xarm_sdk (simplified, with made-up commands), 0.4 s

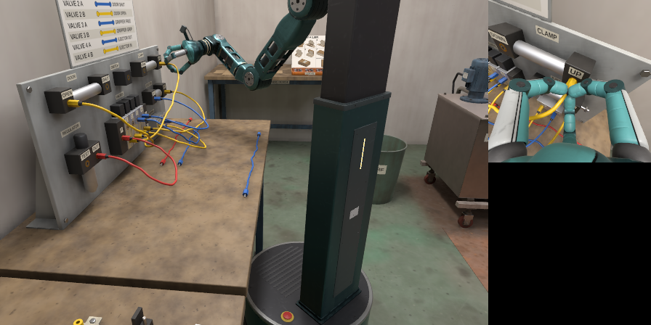R 573 259 1102, 39 86 -34, 82 -49 -30, 6, tips 0 -13 135, 6 4 132, -12 7 135. Base. Camera -690 864 1290, 71 -56 -42, -62 -78 -2
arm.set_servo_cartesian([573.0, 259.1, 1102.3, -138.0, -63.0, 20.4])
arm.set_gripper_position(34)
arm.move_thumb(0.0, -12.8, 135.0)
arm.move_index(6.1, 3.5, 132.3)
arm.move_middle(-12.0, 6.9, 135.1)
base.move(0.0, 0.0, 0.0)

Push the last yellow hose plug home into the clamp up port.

arm.set_servo_cartesian([580.2, 261.4, 1104.6, -138.0, -63.3, 20.0])
arm.set_gripper_position(0)
arm.move_thumb(0.0, -9.4, 134.2)
arm.move_index(7.1, 3.8, 134.0)
arm.move_middle(-7.1, 4.1, 133.9)
